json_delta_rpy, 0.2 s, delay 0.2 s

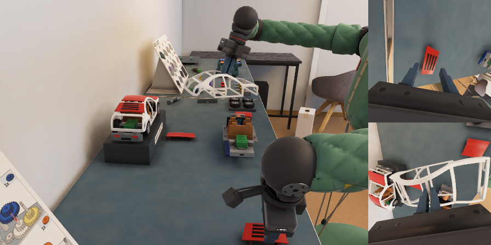R 636 164 1065, 27 20 -94, -75 -58 -33, 5. L 414 783 917, 10 -45 -89, 19 -87 46, 52. Camera 418 1312 1336, 29 -88 -38, -95 -32 1

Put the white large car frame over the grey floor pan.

{"right": {"position": {"x": -7.7, "y": 15.3, "z": -0.2}, "rotation": {"roll": -0.2, "pitch": 0.1, "yaw": 5.8}, "grip": 0.00}, "left": {"position": {"x": 0.3, "y": 0.1, "z": -0.2}}}
